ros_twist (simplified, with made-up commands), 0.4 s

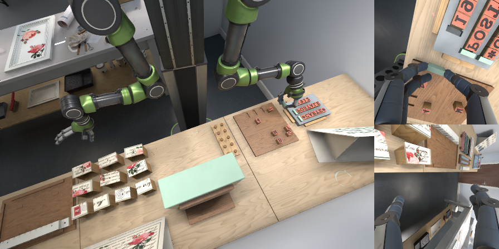R 217 -595 1083, 26 -72 -65, 22 -61 76, 126, tips 0 -75 146, 12 74 147, -12 74 147. L 135 550 927, -1 -1 -100, 90 44 -1, 25, tips 0 22 144, 12 -25 147, -12 -16 145. Base. Camera 611 -22 1799, -46 -2 -89, 15 98 -10

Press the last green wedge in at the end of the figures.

right_twist: {linear: {x: 0.000, y: 0.002, z: 0.001}, angular: {x: 0.00, y: 0.00, z: 0.00}}
right_gripper: {position: 0.126}
right_thumb: {thumb_x: 0.000, thumb_y: 0.000, thumb_z: 0.000}
right_index: {index_x: 0.000, index_y: 0.000, index_z: 0.000}
right_middle: {middle_x: 0.000, middle_y: 0.000, middle_z: 0.000}
left_twist: {linear: {x: -0.003, y: 0.126, z: -0.030}, angular: {x: 0.01, y: 0.00, z: 0.01}}
left_gripper: {position: 0.010}
left_thumb: {thumb_x: 0.000, thumb_y: 0.000, thumb_z: 0.000}
left_index: {index_x: 0.000, index_y: 0.000, index_z: 0.000}
left_middle: {middle_x: 0.000, middle_y: 0.000, middle_z: 0.000}
cmd_vel: {linear: {x: 0.000, y: 0.000}, angular: {z: 0.000}}
